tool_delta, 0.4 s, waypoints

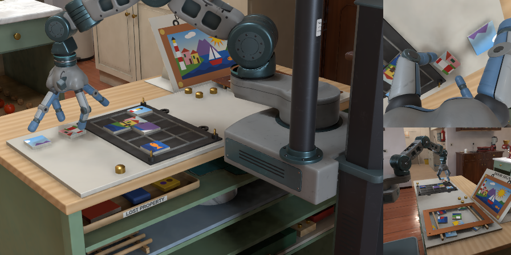R -341 639 1609, 0 100 0, -74 0 67, 67, tips 0 -43 157, 124 0 138, 0 43 157, -124 0 138. Base. Camera 1493, -1 38 92, 100 2 0

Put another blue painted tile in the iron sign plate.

R498500528500500500488t500507500i500500500m500493500r501500500 B500500500
